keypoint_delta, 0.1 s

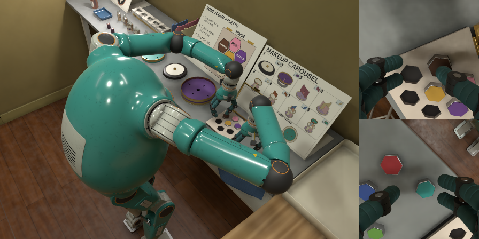R 261 993 774, -4 100 1, -99 -4 12, 43, tips 0 -31 146, 12 29 147, -12 29 147. L 175 1001 978, -12 99 -1, 98 12 15, 37, tips 0 28 146, 12 -26 146, -12 -26 146. Base. Camera 1850, -1 73 68, 100 1 0

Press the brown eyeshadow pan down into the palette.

R500500500505500500496499501t500499500i500500500m500501500 L499507500505501500496499499t500500499i500499500m500500500
